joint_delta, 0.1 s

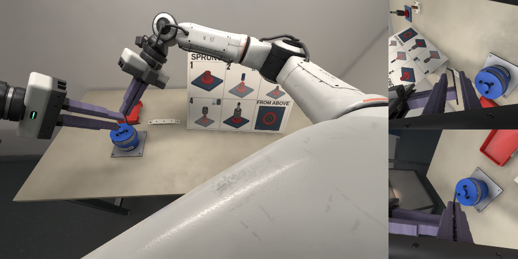R joints 81 33 -75 83 -65 68 -138, 512 -4 179, -7 71 -70, 0 -71 -71, 3. L joints 86 45 -81 103 -65 60 -128, 462 27 195, 0 -71 -71, 0 71 -71, 26. Torso joints 381. Base. Head -30 53. Camera 134 -37 491, 52 -30 -80, -50 -86 0

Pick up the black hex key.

R500500500500500500500497 L488479490494481480509500 B500500500
